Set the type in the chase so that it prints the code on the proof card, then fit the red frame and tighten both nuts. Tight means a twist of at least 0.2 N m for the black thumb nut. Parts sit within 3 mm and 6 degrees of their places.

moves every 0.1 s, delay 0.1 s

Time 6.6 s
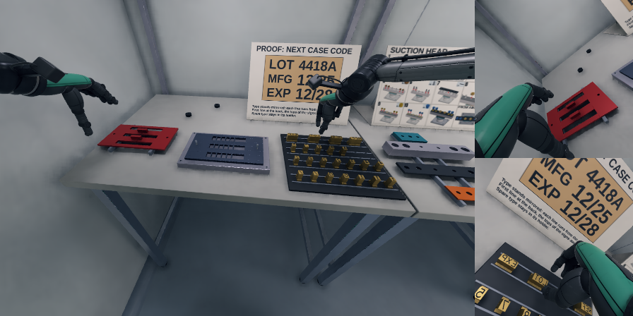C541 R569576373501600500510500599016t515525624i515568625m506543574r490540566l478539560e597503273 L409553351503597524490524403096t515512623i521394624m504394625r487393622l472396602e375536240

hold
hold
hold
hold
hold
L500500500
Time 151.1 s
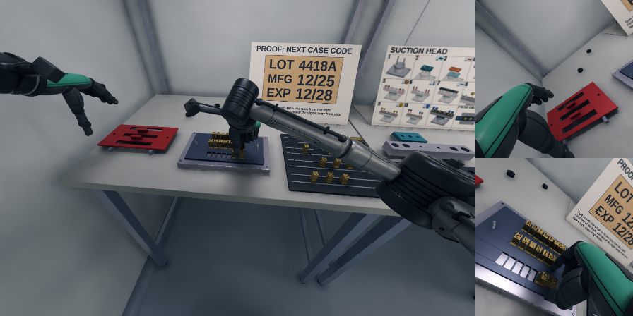C541 R500580348500600500515500599016t515525624i516569626m506544571r490541563l478540556e573552290 L409553351503597524490524403096t515512623i521394624m504394625r487393622l472396602e374536240

R501489499m500500502l500500502
R505484498m500500502r500500502l501500502
R513481495
R528485492e524493494
R543492489e540496486
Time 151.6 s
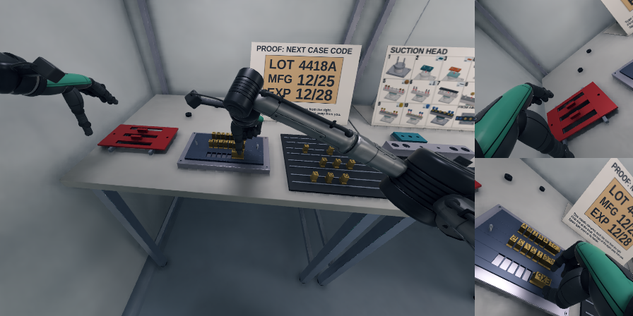C541 R504573347500600500515500599016t515525624i516569626m506543574r490541566l479539559e578549289 L409553351503597524490524403096t515512623i521394624m504394625r487393622l472396602e375536240

R553499487
R556501485500499500500
R557501485
R558503485
R557504486499499500500
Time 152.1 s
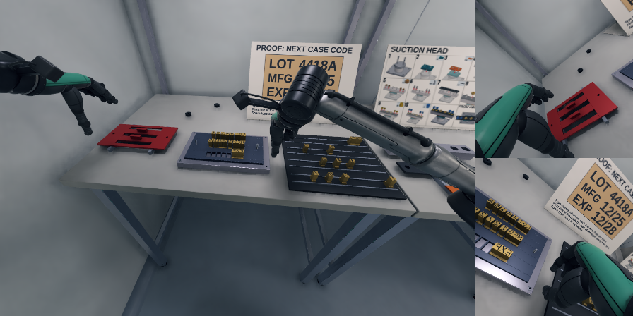C541 R531573340500600501514499599016t515525624i516569626m506543574r490541566l479539560e602549274 L409553350503597524490524403096t515512623i521394624m504394625r487393622l472396602e374536240

R556502486e542487456
R556502486499499500500
R556502486500499500500
R555503486
R555501486500499500500
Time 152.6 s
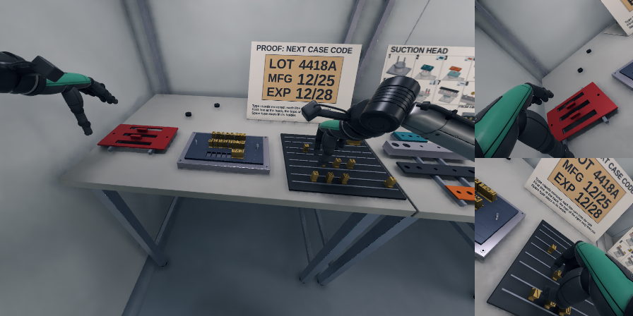C541 R559574333500600501512499599016t515525624i516569626m506543574r490541566l479539560e621541249 L409553350503597524490524403096t515512623i521394624m504394625r487393622l472396602e374536240

R556500487
R556500488499499500500
R554500490
R551501490500499500500
R545501491
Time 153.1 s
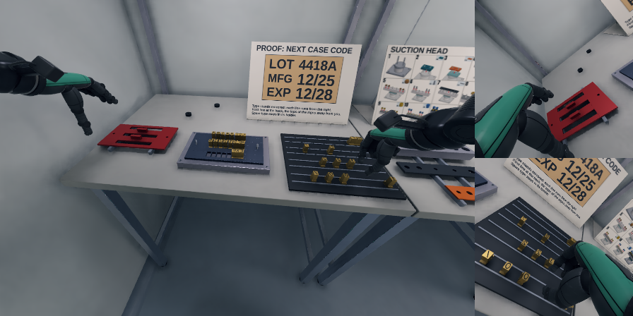C541 R587575327500600500511500599016t515525624i516569626m506543574r490541566l479539560e627527226 L409553350503597524490524403096t515512623i521394624m504394625r487393622l472396602e374536240

R539502492
R528504494
R518506496
R508506497
hold
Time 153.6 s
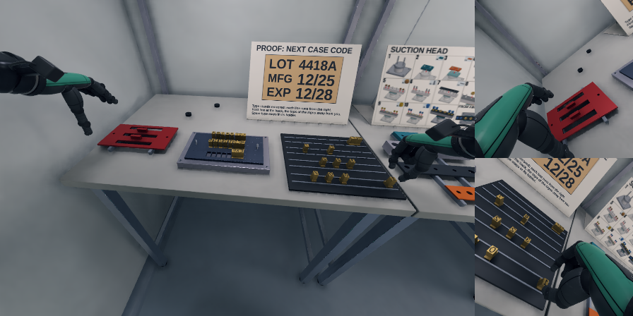C541 R603577323500600500510500599016t515525624i516569626m506543574r490541566l479539560e626522218 L409553350503597524490524403096t515512623i521394624m504394625r487393622l472396602e374536240

R500501500
hold
R500500500
R499504499
R498511499500499500500e501506500
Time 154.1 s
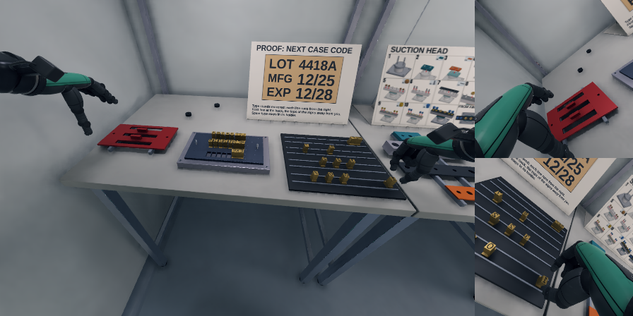C541 R603578323500600500510500599016t515525624i516569626m506543574r490541566l479539560e627522218 L409553350503597524490524403096t515512623i521394624m504394625r487393622l472396602e374536240

R498516500e501505502
R498515501
R499511500
hold
hold
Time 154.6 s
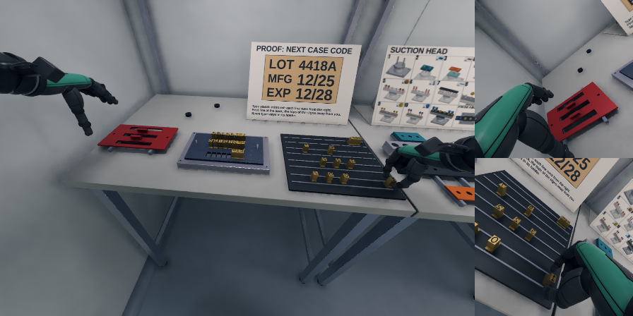C541 R602584323500600500509500600016t515525624i516569626m506543574r490541566l479539560e627523219 L409553351503597524490524403096t515512623i521394624m504394625r487393622l472396602e374536240

hold
Rt500505500i500493499
hold
Rt500505500i500494500
Rt500504500i500496500
Rt500504500i500496500
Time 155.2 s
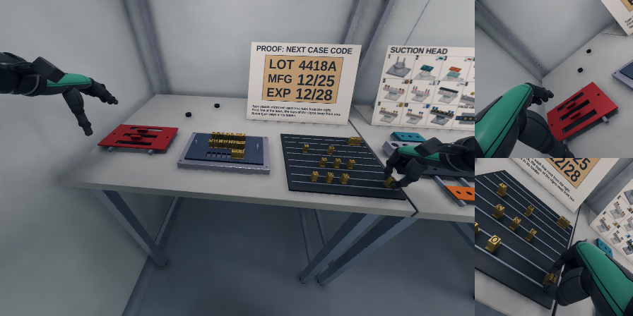C541 R602584324500600500509500600007t515531624i516561626m506543574r490541566l479539560e627523219 L409553351503597524490524403096t515512623i521394624m504394625r487393622l472396602e374536240

Rt500504500i501494500
Rt500504500
Rt500503499i501497499
Rt500508497i501492496m500500498r500500498l500500499
Rt501513495i502487494m500500497r500500497l500500497
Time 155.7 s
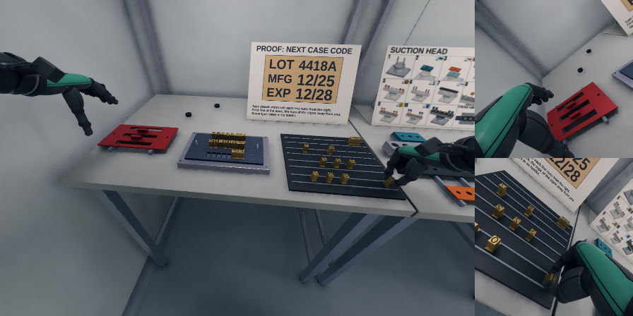C541 R602584323500600500509500600003t515533624i516558625m506543574r490541566l479539559e627523219 L409553351503597524490524403096t515512623i521394624m504394625r487393622l472396602e374536240

R501497500t501514495i502487495m500500497l501500497
R501490500m500500497r500500497
R500480500m500500497r500500497l501501498
R497471500t502513496m500500497l500500498
R486470503m500500497r500500497l500500498
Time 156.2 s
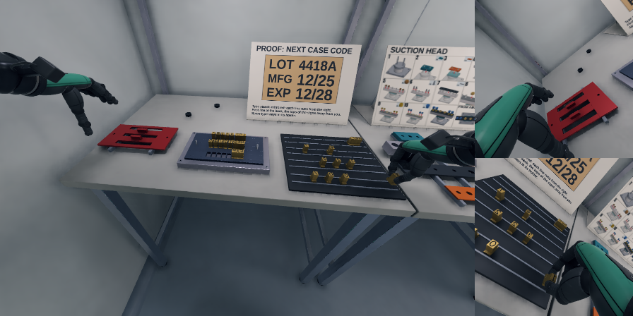C541 R602577324500600500510500600002t515534624i516558625m507544569r490541561l479540555e627523218 L409553351503597524490524403096t515512623i521394624m504394625r487393622l472396602e374536240

R467475509m500500497l500500498
R453484512
R447492511m500500497r500501497l500501498
R445498510500501499500
R444501512
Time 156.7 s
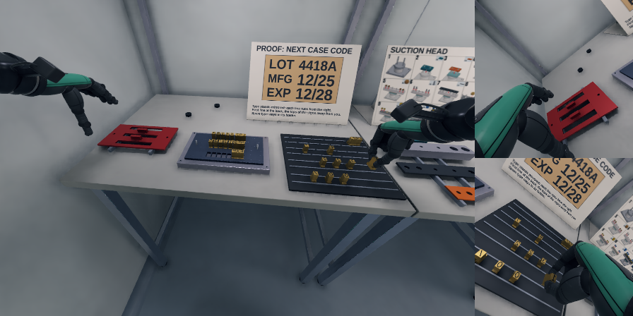C541 R580570328500600500510500599002t515534624i516558625m507544565r490541557l478541552e626532234 L409553351503597524490524403096t515512623i521394624m504394625r487393622l472396602e374536240

R443502513500501500500m500501498r500501499l500501499
R444501513e479525553
R444500512500501500500
R444499512t502513496r500501499
R444500512
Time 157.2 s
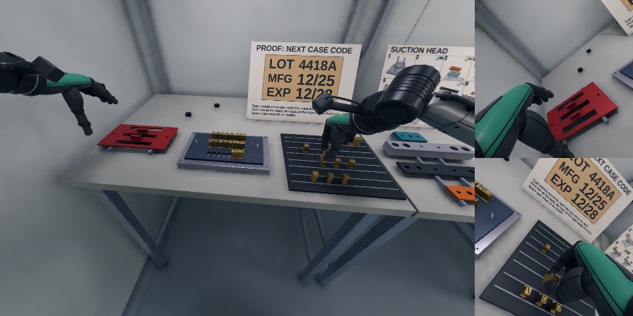C541 R551570335500600500512500599002t515534624i516558625m507545563r490542556l478542551e615545261 L409553350503597524490524403096t515512623i521394624m504394625r487393622l472396602e374536240

R444499514
R444498514500501500500
R444498513e456503538
R443499512e455499534
R443498511
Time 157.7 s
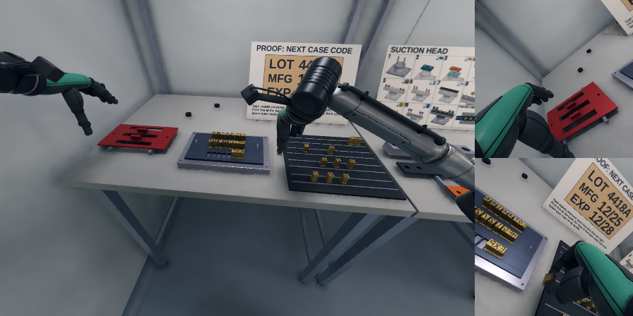C541 R519570342500600499513501599002t516534624i516558625m507545563r490543556l478542551e593549282 L409553350503597524490524403096t515512623i521394624m504394625r487393622l472396602e374536240

R444499511501501500500
R447499511
R452501510
R458502509
R470507507
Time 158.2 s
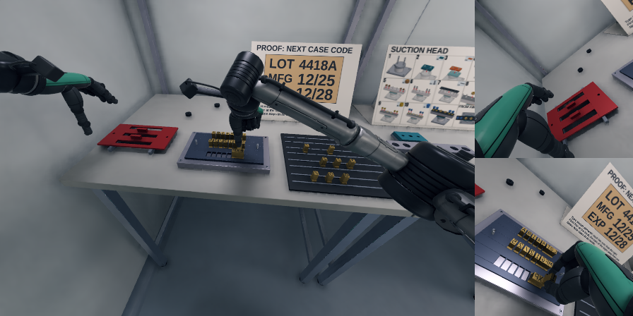C541 R496570347501600499514500599002t516534624i516558625m507545563r490543556l478542551e569548292 L409553350503597524490524403096t515512623i521394624m504394625r487393622l472396602e375536240

R485515504e490503501
R497518501
R502515500
R502508500
hold
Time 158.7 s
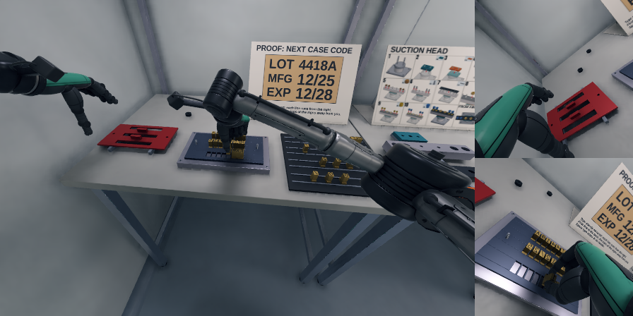C541 R493577348500600500514500599002t516534624i516558625m507545563r490543556l478542551e566550292 L409553350503597524490524403096t515512623i521394624m504394625r487393622l472396602e374536240

R500500499
hold
hold
R500501500
R499503500
R499506499
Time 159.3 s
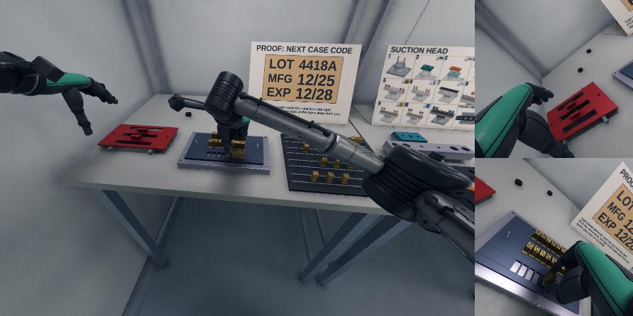C541 R493577348500600500514500599002t516534624i516558625m507545563r490543556l478542551e566550292 L409553350503597524490524403096t515512623i521394624m504394625r487393622l472396602e374536240

R499507499
R500507499t503513496
R501506500
R501504500
hold
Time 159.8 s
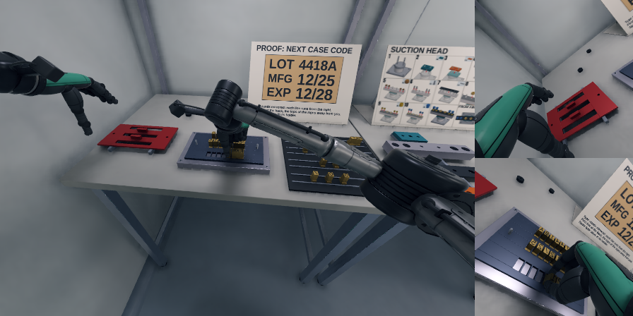C541 R493581348500600500514500599002t516534624i516558625m507545563r490543556l478542551e567552291 L409553350503597524490524403096t515512623i521394624m504394625r487393622l472396602e374536240

hold
Rt501510497i501491497
Rt500503499i500497499
Rt500499500i500501500
Rt500499500i500501500
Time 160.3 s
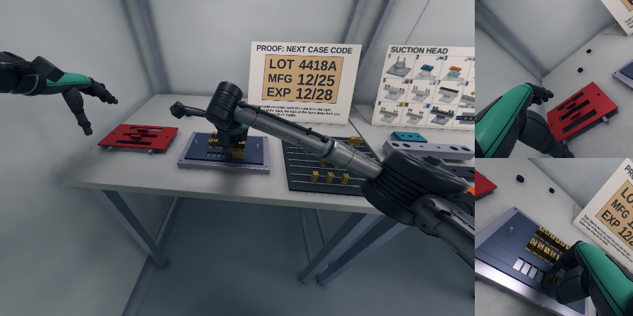C541 R493581348500600500514500599004t516533624i516559625m507545563r490543556l478542551e567552291 L409553350503597524490524403096t515512623i521394624m504394625r487393622l472396602e374536240

Rt500498500i500502500
Rt500498500i500502500
Rt500494500i500506500m500500502r500499501l500499501
Ri499507500r500497503l500499504
Rt499496500m500499507r500498506l500499503
Rt499498500i499503500m500500506r500499504l501499505
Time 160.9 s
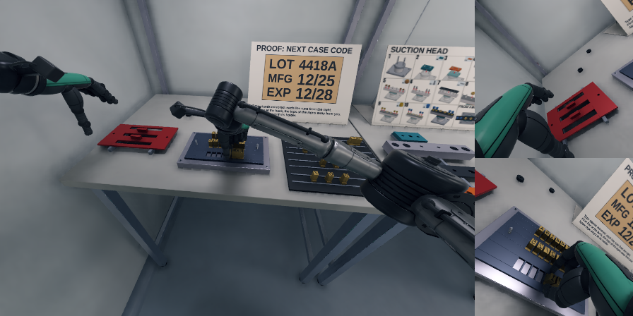C541 R493581348500600500514500599014t516526624i515567625m507544566r490540559l478540554e567552291 L409553350503597524490524403096t515512623i521394624m504394625r487393622l472396602e374536240

Rm500500503r500500503l501499504
R499499499m500500502r500500502l501499504
R499498499m499500502r500500502
R499492499r500500502
R500486499m500500502r500500502l500500501
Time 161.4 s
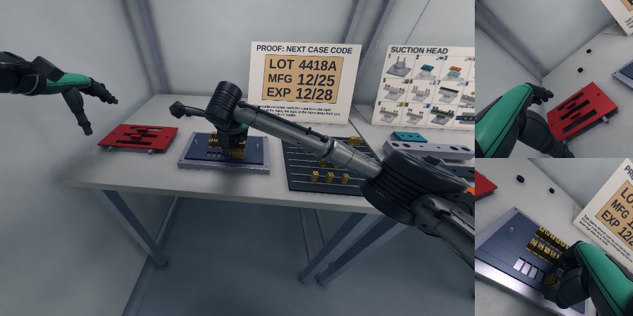C541 R492580348500600500514500599016t515526624i515568625m506544571r490540564l479539559e566551291 L409553350503597524490524403096t515512623i521394624m504394625r487393622l472396602e374536240

R504480499m500500502r500500502
R512478499m500500502r500500502
R528485499m500500502e525494496
R543496499500499500500m500500502e539499490
R552503498e546503484
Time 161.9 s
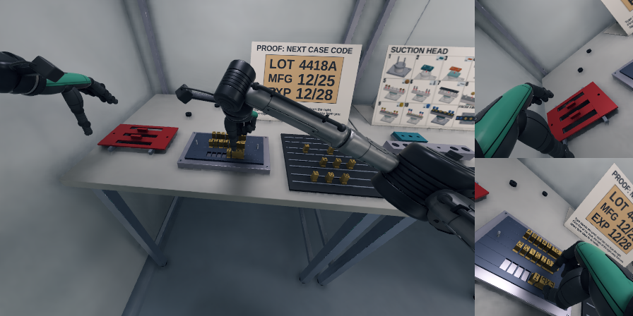C541 R503573347500600500513499599015t515526624i515568625m506544574r490540566l479539560e575549290 L409553350503597524490524403096t515512623i521394624m504394625r487393622l472396602e375536240

R554504497
R553503495499499500500
R551502494
R551500495
R551500496500499500500
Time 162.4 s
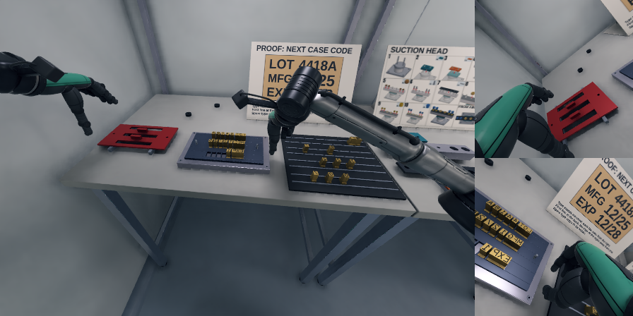C541 R529574345500600500512500599015t515526624i515568625m506544574r490540566l479539560e597550278 L409553350503597524490524403096t515512623i521394624m504394625r487393622l472396602e374536240

R551501496e537493469
R551503495e534491467
R549503495e530490467
R546502496
R539503497
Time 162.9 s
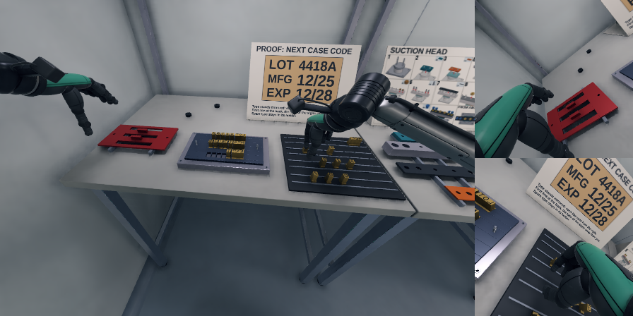C541 R554576343500600500511500599015t515526624i515568625m506544574r490540566l479539560e614547262 L409553351503597524490524403096t515512623i521394624m504394625r487393622l472396602e374536240

R531504498
R520506498
R510507499
R504505499500499500500
hold
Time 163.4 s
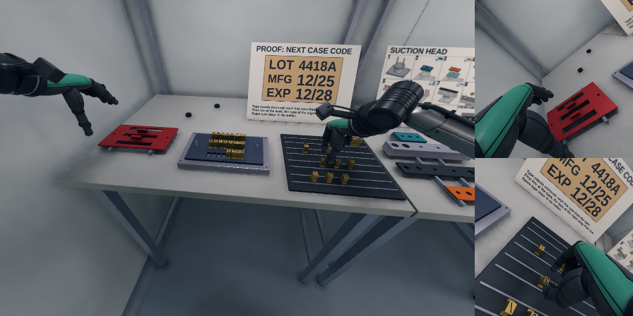C541 R564578343500600500510500599015t515526624i515568625m506544574r490540566l479539560e618545255 L409553351503597524490524403096t515512623i521394624m504394625r487393622l472396602e374536240

hold
hold
R499506501
R499512501
R499514501
R500510500
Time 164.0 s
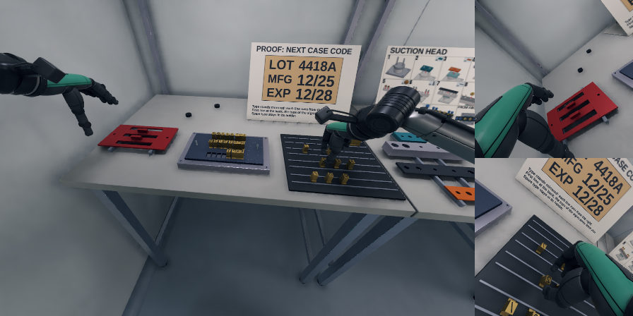C541 R564582343500600500510500600015t515526624i515568625m506544574r490540566l479539560e618546255 L409553351503597524490524403096t515512623i521394624m504394625r487393622l472396602e374536240

R500505500
hold
hold
Rt500502500i500498500
R500500499t500504500i500495500
hold
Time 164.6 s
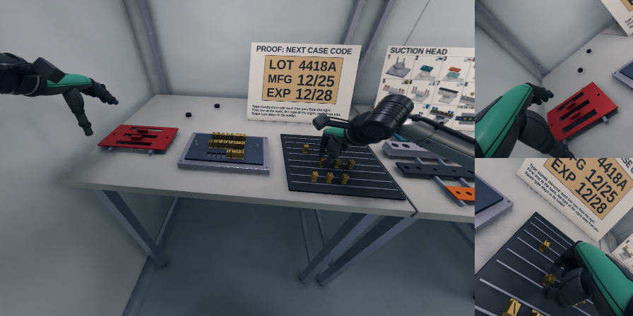C541 R564584343500600500510500600013t515527624i515567625m506544574r490540566l479539560e618546255 L409553351503597524490524403096t515512623i521394624m504394625r487393622l472396602e374536240

Rt500504500i500495500
Rt500503500i501495500
Rt500503500i501495500
Rt499503500i500495500
Rt499503500i500495500
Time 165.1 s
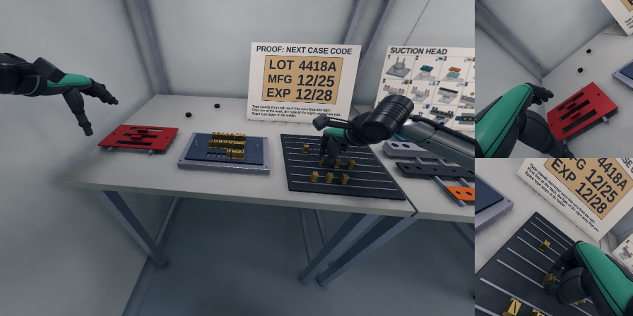C541 R564584343500600500510500600005t515532624i516559626m506544574r490540566l479539560e618546254 L409553351503597524490524403096t515512623i521394624m504394625r487393622l472396602e374536240

R500498500t500499500i500499500
R500493500t501505499i501495498m500500499r500500499l500500499
R499486501t502511497i502490496m500500497r500500497l500500497
R497475500t501515495i502487495l501500497
R493468499m500500497r500500497
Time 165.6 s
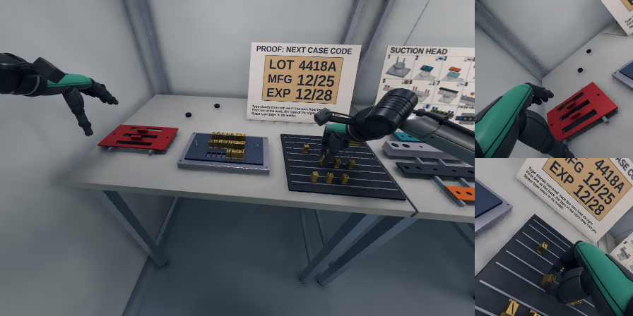C541 R563578343500600500510500599002t515533624i516557625m506544572r490540564l479539557e618545256 L409553351503597524490524403096t515512623i521394624m504394625r487393622l472396602e374536240

R478470500i502487495m500500497r500500497l501501498
R462478503m500500497r500500497l501501498e479503532
R450489506t502513496m500500497r500500497l500500498e472505538
R447496506500501500500m500500497r500500497l500500498e468505538
R445500505e465506536
